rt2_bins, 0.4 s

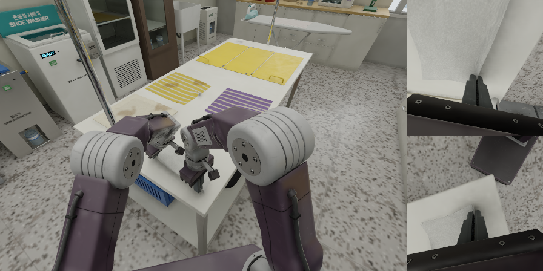R 375 -65 870, 0 0 -100, -64 77 0, 2. L 559 89 874, 37 30 -88, -63 77 0, 2. Camera 23 -16 1474, 71 -14 -69, -19 -98 0

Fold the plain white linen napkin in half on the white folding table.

0 125 131 127 128 128 128 171 127 133 128 128 128 128 171
